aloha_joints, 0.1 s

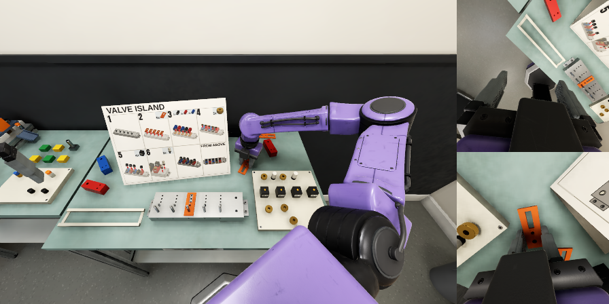R joints 125 71 36 111 -64 -79 -62, 448 -366 14, 0 0 -100, 88 47 0, 32. L joints 162 4 7 90 19 -87 32, 514 224 295, 0 0 -100, 0 -100 0, 94. Torso joints 711. Base. Head -34 49. Camera 115 -45 605, 55 -37 -75, -56 -83 0
[2.829, 0.066, 0.118, 1.563, 0.339, -1.517, 0.565, 1.00, 2.183, 1.233, 0.628, 1.932, -1.117, -1.385, -1.074, 0.34, 0.711, 0.000, 0.000, 0.000, -0.600, 0.849]

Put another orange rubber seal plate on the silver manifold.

[2.828, 0.066, 0.118, 1.563, 0.339, -1.516, 0.565, 1.00, 2.212, 1.242, 0.628, 1.939, -1.094, -1.418, -1.066, 0.31, 0.712, 0.000, 0.000, 0.000, -0.597, 0.847]
